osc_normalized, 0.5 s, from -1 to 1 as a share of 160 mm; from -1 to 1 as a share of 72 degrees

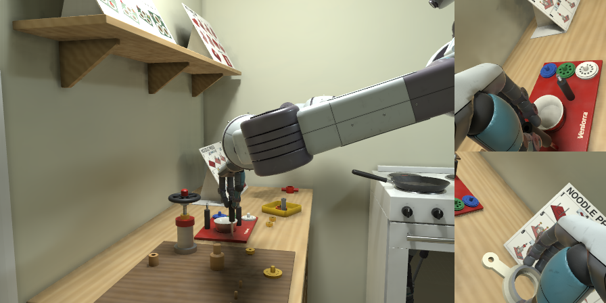R 762 -620 205, 0 0 -100, 84 54 0, 54, tips 22 19 153, 34 92 154, 10 96 155. L 731 -77 133, -1 1 -100, -80 60 1, 9, tips 21 -42 153, 34 -70 154, 9 -72 154. Base. Camera 281 1089 457, 37 -92 -12, -93 -37 -1

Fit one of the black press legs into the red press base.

[0.000, 0.000, 0.000, 0.000, 0.000, 0.000, 0.34, 0.000, 0.000, 0.000, 0.000, 0.000, 0.000, 0.000, 0.000, 0.000, -0.002, 0.004, -0.032, 0.000, 0.000, 0.000, 1.00, 0.000, 0.000, 0.000, 0.000, 0.000, 0.000, 0.000, 0.000, 0.000, 0.000, 0.000, 0.000]
